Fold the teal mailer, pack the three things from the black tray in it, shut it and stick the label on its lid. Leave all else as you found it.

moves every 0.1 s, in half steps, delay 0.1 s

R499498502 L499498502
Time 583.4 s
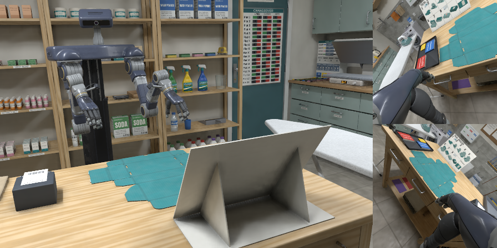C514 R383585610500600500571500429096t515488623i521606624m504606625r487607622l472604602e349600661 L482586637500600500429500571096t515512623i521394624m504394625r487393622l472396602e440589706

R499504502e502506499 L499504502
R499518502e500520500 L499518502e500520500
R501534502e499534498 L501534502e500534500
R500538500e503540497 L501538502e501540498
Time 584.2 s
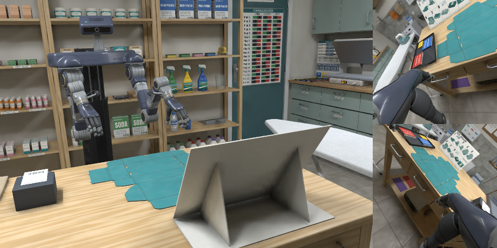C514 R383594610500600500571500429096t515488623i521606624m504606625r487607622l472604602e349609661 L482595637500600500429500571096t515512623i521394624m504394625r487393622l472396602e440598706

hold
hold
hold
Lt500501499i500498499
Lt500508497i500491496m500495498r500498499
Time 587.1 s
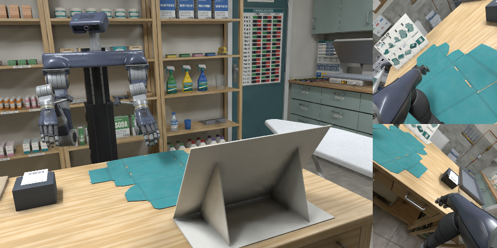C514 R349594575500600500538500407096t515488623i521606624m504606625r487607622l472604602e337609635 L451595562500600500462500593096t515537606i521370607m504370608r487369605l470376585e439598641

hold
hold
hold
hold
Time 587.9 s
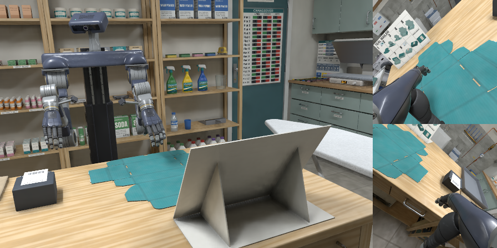C514 R359594566497600502538503407096t515488623i521606624m504606625r487607622l472604602e340608627 L459595561501600504462497592096t515532610i521376612m504375613r487375609l471382591e441596639

R585496441504500507500 L575490502508502498500t500492505i500513508m500513508r500512508l501511508
R582496438504500507500 L574488504508500498500t500495503i500511507m500512507r500513508l500505503
R584496435504498505500 L576494504508500500500t500496502i500505503m500505503r500507504l500505503
R585494433505498505500 L577498501508500498500t500496502i500505502m500505502r500505503l500502502
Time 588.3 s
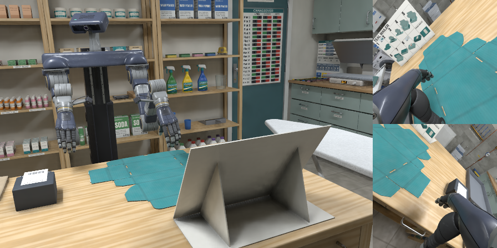C514 R378593553491599507538510408096t515488623i521606624m504606625r487607622l472604602e350603614 L476593561501599511463491592096t515522618i521390622m504390624r487389620l472393600e448591634

R585494433505500505500 L576498498508500498500t500495503m500502501
R585492433504500505500 L573496494508500498500t500494504i500501501m500499500r500502501
R581494434504500505500 L574494496508500498500t500497500i500503501m500501500
R582496436504500505500 L575494500508500498500t499500500i500500501m500501501
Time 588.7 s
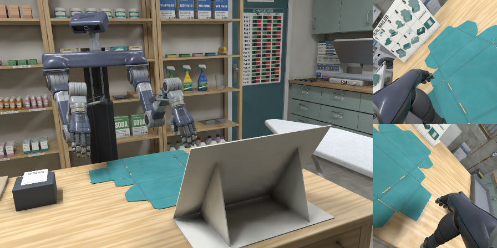C514 R397592538486598511537516409096t515488623i521606624m504606625r487607622l472604602e361593601 L493593560502598517463485592096t515516621i521393623m504392624r487392621l472395602e456585631

R582502436504500505500 L573498503508500498500t500495501i500501500m500501500
R579506439504500505500 L571504501508500498500t500486504i500504501m500503500
R561514450 L560514500t501475505i500510503m500505500
R538520465 L546518500501500498500t500501500i500498499m500499500
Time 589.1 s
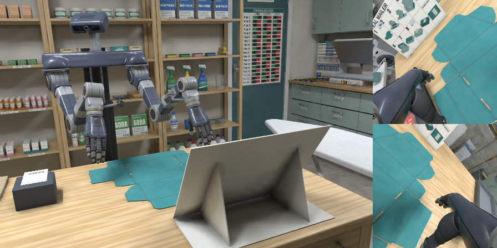C514 R414593524481597515536521409096t515488623i521606624m504606625r487607622l472604602e371579592 L510593560503597524463479591096t515507624i521397624m504394624r487393621l472395602e464578628

R516514483 L523512500t500510498i500495499m500498501
R501504498499500498500
hold
L497498503500500500500
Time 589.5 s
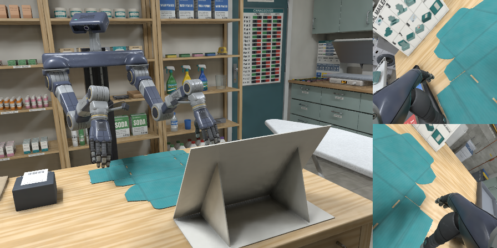C514 R418595521481597515536521409096t515488623i521606624m504606625r487607622l472604602e373574590 L514596560503597524463479591096t515512623i521393624m504393625r487393621l472395602e467576628

R498500501
hold
L496496501
hold
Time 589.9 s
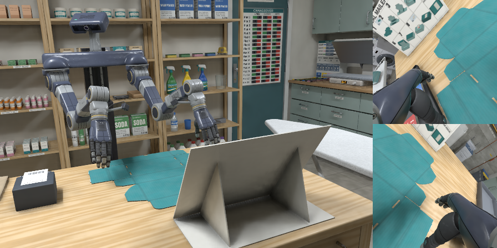C514 R418595521481597515536521409096t515488623i521606624m504606625r487607622l472604602e373574590 L514596560503597524463479590096t515513623i521394624m504393625r487393621l472395602e467576628

hold
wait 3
L497498503
hold
hold
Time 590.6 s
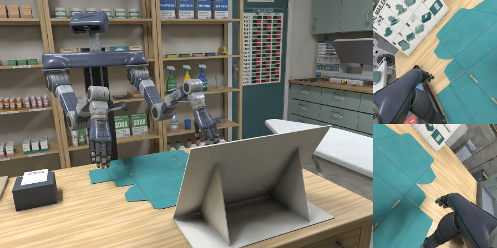C514 R418595521481597515536521409096t515488623i521606624m504606625r487607622l472604602e373574590 L514596560503597524463479590096t515513623i521394624m504393625r487393621l472395602e466576628

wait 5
R496534501 L496532501
R497568503 L496562501
R497572503 L494568502
R497556503 L495554504
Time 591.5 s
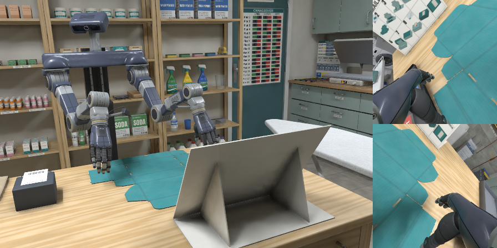C514 R418603521481597515536521409096t515488623i521606624m504606625r487607622l472604602e371578592 L514603560503597524463479590096t515513623i521394624m504393625r487393621l472395602e465579630

R497540503 L495538504
R499526502 L495524504
R501512512 L486512508
R503502524 L477502515
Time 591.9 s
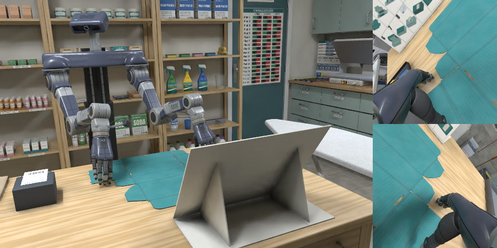C514 R418613521481597515536521409096t515488623i521606624m504606625r487607622l472604602e370581594 L513612560503597524463479590096t515513623i521394624m504393625r487393621l472395602e463583632

R501502535 L474500520
R494502537 L471502523
R469502540 L457502533
R446500544m501498501 L442502539m500501500
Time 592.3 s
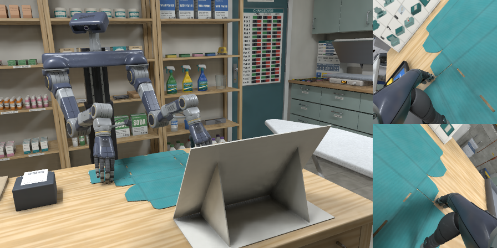C514 R418613527482597514536520409096t515488623i521606624m504608625r487607622l472604602e369585598 L508613564504597523463480591096t515513623i521393624m504393625r487393621l472395602e460587636

R436500540502498501500 L436502538
R437502536m500498501 L438500532
R438500532 L442502529i501502501
R440500529m500498500 L443502528i502502501
